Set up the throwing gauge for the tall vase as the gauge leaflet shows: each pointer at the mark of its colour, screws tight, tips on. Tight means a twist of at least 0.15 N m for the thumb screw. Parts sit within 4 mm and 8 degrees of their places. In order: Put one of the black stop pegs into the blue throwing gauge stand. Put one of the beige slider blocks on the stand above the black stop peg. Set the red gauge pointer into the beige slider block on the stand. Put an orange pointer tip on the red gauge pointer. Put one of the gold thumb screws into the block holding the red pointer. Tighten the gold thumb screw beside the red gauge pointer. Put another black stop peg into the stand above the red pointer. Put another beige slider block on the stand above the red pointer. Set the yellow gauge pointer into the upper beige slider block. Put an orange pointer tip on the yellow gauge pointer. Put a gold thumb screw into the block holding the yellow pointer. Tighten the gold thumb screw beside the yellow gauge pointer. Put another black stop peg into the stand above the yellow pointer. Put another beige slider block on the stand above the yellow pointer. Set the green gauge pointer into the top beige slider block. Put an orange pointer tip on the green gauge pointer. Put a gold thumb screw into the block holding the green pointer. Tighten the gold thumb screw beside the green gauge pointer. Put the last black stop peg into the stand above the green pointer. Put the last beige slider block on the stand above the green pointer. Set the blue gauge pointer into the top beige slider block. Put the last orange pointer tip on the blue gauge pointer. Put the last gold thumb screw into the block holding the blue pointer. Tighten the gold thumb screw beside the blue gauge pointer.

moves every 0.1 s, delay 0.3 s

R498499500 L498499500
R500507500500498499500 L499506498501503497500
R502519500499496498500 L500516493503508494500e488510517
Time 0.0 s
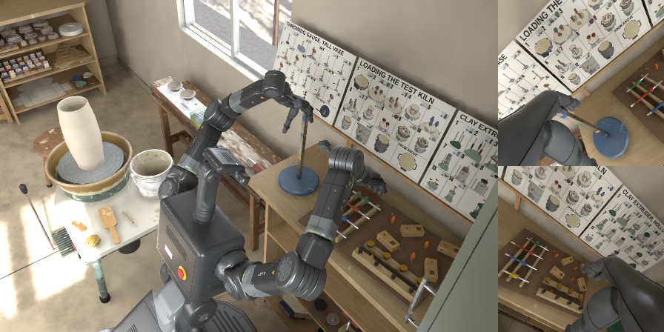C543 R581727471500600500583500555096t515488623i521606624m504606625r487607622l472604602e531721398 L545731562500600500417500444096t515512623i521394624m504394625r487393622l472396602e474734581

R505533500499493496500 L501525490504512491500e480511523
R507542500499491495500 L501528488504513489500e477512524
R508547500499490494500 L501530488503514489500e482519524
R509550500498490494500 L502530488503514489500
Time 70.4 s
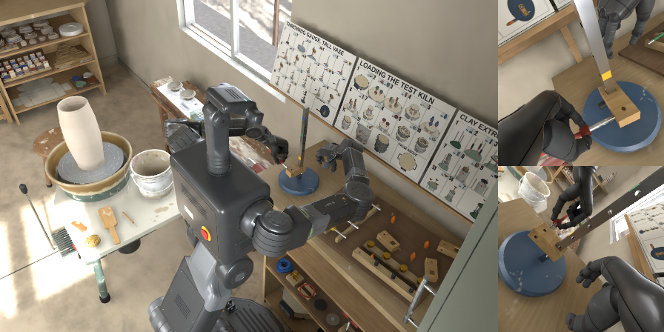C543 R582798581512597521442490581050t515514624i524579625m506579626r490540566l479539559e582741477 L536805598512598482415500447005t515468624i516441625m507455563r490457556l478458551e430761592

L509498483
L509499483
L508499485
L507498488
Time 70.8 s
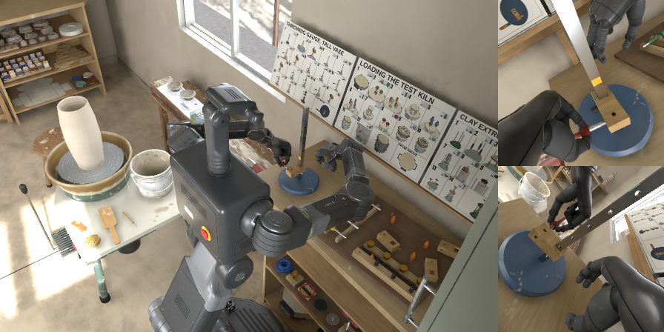C543 R582798581512597521442490581050t515514624i524579626m506579626r490540566l479539559e582741477 L539805593512598482416500447005t515468624i516441625m507455563r490457556l478458551e433763592

L505498490
L503498494
hold
hold
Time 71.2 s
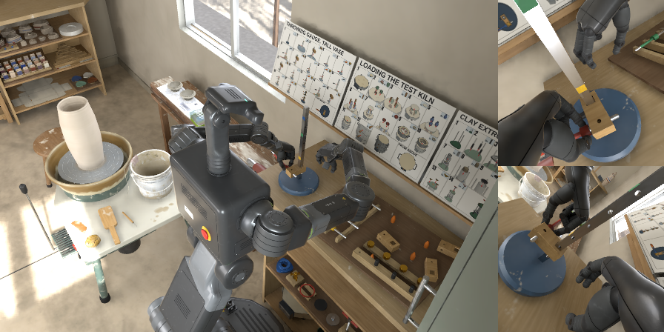C543 R582798581512597521442490581050t515514624i524579626m506579626r490540566l479539559e582741477 L542805588512598482415500447005t515468624i516441625m507455563r490457556l478458551e437766591

Lt502489497i502510497
L501499498501500501500t501496499i501504499
Lt500501500i500499500
L500498498500500500500t500501500
L499497499t500501500i499498500
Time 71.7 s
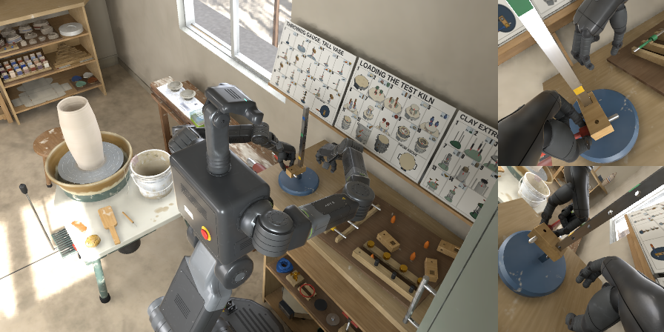C543 R582798582513597521442490581050t515514624i524579626m506579626r490540566l479539559e582741477 L542805588512598482416500447005t515468624i516441625m507455563r490457556l478458551e438767590

L498495501t500502500i499497500
L497492503t500505500i499493500m500501502r500501501l500501501
L496489504m500500502r500503503
L495485505t500502500m500501504r500502506l501502505
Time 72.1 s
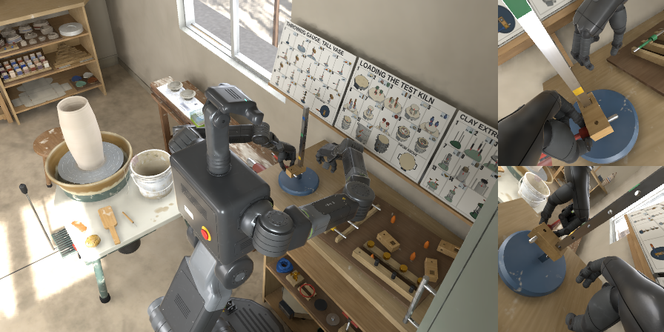C543 R582798581512597521442490581050t515514624i524579626m506579626r490540566l479539559e582741477 L543805587511598482415500447009t515470624i516439626m507455563r490457556l478458551e438767590

L495484506m500501507l501501503
L497488504r500500503l501501506
Lm500499504r500500502
Lm500500502r500500502
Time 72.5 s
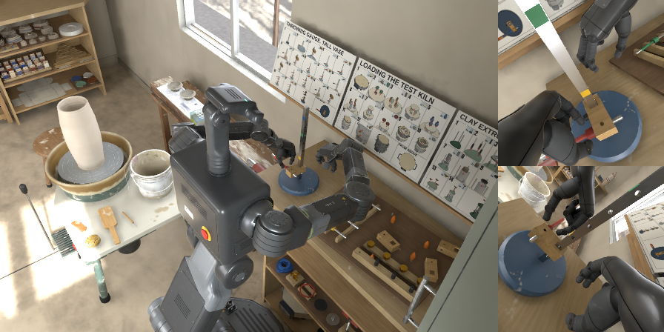C543 R582798581512597521442490581050t515514624i524579625m506579626r490540566l479539559e582741477 L541801589511598482416500446016t515475624i515432626m507455566r490460559l478460553e437765592

Lm499500502r500500502l500500502
Lr500500502
Lt500501500i500498500m500500502
Lt500509502i500489502m500500512
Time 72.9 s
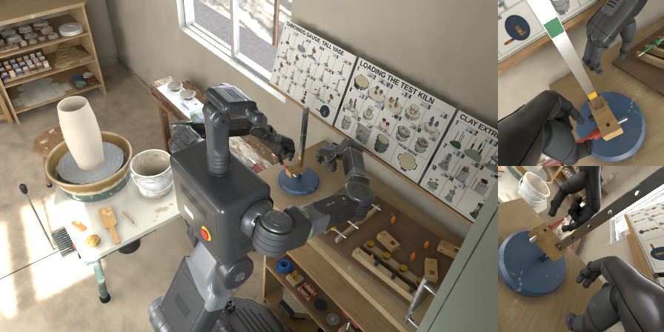C543 R582798581512597521442490581050t515514624i524579626m506579626r490540566l479539559e582741477 L541799591511598482416500447016t515474624i515432626m507456572r490460564l479461559e436763592

Lt500522502i504476501m499486535
Lt500530500i508470499m497458547r500500501
Lt501528497i507476497m498446536
Li505487497m502454515
Lm502475502
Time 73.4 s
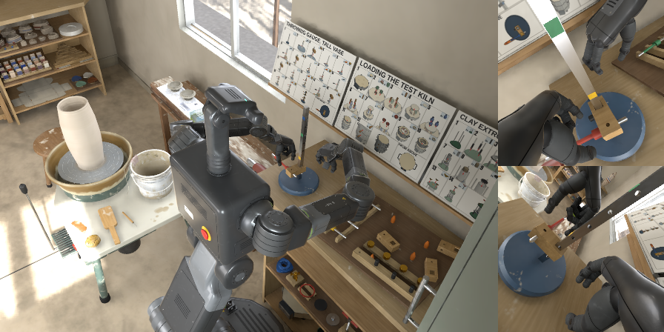C543 R582798581512597521442490581050t515514624i524579626m506579626r490540566l479539559e582741477 L540799591511598482416500447043t514490627i517413628m505451600r490460565l478461560e436763592

hold
hold
hold
hold
